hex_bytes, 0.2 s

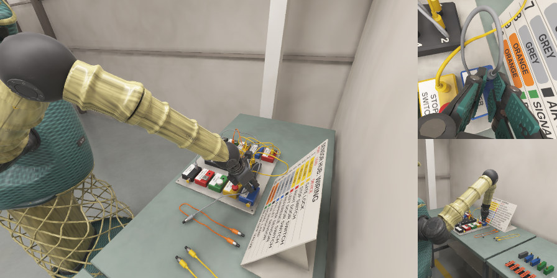R 139 571 562, 44 86 26, 50 1 -87, 14. Base. Camera 1510, -3 52 85, 100 5 0

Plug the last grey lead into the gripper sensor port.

82E7FD7A77F87EF7FDFFA800800800
